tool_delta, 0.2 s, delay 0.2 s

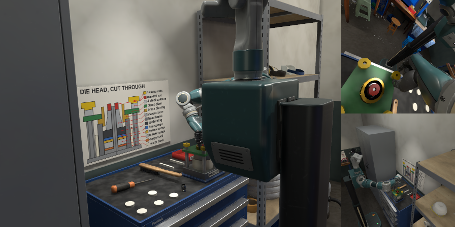R 130 341 1151, 0 100 0, 58 0 -82, 12, tips 14 28 124, 15 67 125, 7 43 70, -10 40 62, -21 40 56. Base. Camera 496, -1 16 99, 100 4 0

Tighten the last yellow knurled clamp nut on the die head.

R501499500500500601488t503520494i504478492m500500495r500500496l500500497 B500500500
